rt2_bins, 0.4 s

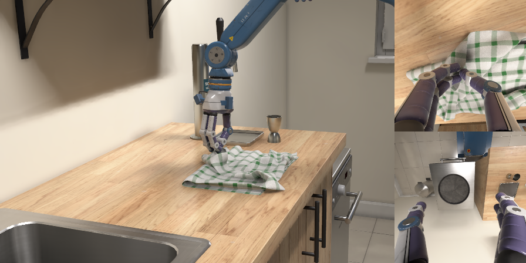R 533 -234 1334, 0 0 -100, 0 100 0, 126, tips 0 -75 146, 12 74 147, -12 74 147. L 604 435 967, 4 11 -99, -36 -92 -12, 0, tips 0 7 145, 12 -8 147, -12 -4 145. Camera 76 1709 1340, 40 -88 -23, -91 -41 -4

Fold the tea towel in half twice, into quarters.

0 128 128 128 128 128 128 0 128 128 128 128 128 128 128 128 128 126 133 132 120 132 77 179 128 137 129 128 120 128 128 121 128
